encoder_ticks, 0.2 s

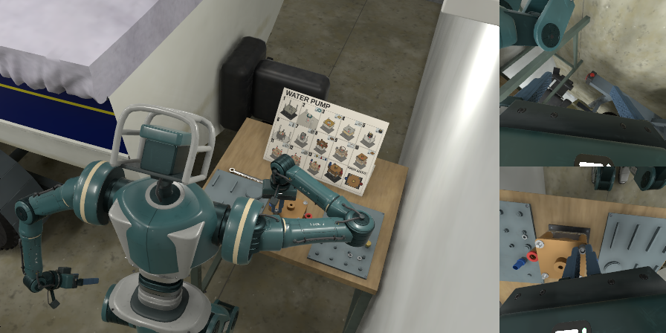R joints 76 68 -79 130 -95 92 -131, 340 -257 931, 0 0 -100, -22 98 0, 12. L joints 5 57 -119 63 -104 -66 -159, 82 390 557, 61 -46 -64, 18 87 -46, 110. Torso joints 384. Base. Camera -761 -391 2283, 67 15 -72, 27 -96 6
2915,2825,1150,3532,966,3097,555,12,2106,2694,690,2760,870,1295,241,110,384,0,0,2048

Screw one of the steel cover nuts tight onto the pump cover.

2897,2829,1166,3532,961,3094,897,7,2107,2695,690,2762,870,1296,241,110,383,0,0,2048
